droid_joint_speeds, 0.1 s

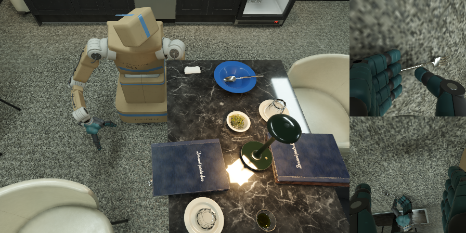R joints 22 40 118 53 -94 -139, 499 -270 282, 9 29 -95, -97 25 -1, 156, tips 0 -96 181, 43 93 184, 14 93 184, -14 93 184, -43 93 184. L joints 48 9 48 29 -47 132, 677 135 35, 32 -31 -90, 65 -62 44, 28, tips 0 29 181, 43 -25 183, 14 -25 183, -14 -25 183, -43 -25 183. Torso joints 20. Camera 1159 179 1630, -51 4 -86, 3 100 2

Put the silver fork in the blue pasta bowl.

[0.00, 0.00, 0.00, 0.00, 0.00, 0.00, 0.00, 0.000, 0.000, 0.000, 0.000, 0.000, 0.000, 0.000, 0.000, 0.000, 0.000, 0.000, 0.000, 0.000, 0.000, 0.000, -0.22, 0.04, 0.31, -0.03, -0.09, 0.07, 0.82, 0.000, 0.000, 0.000, 0.000, 0.000, 0.000, 0.000, 0.000, 0.000, 0.000, 0.000, 0.000, 0.000, 0.000, 0.000, 0.000]
